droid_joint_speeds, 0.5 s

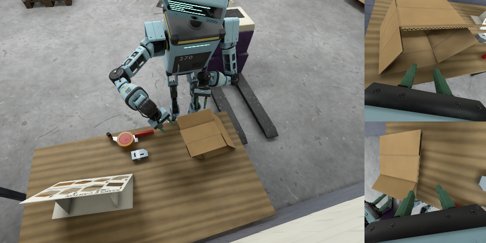R joints 91 53 -61 85 97 -82 7, 570 -297 229, 14 45 -88, 39 -84 -36, 53. L joints 48 14 -66 126 -5 -92 49, 411 -22 125, 71 -26 -66, -36 -93 -2, 41. Torso joints 456. Base. Camera 1080 -409 1115, -50 19 -84, 28 96 5

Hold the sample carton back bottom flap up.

[0.07, 0.15, 0.06, 0.08, -0.08, -0.09, -0.61, 0.47, 0.18, 0.27, -0.13, 0.14, 0.06, 0.29, -0.40, 0.59, 0.000, 0.000, 0.000, 0.000]
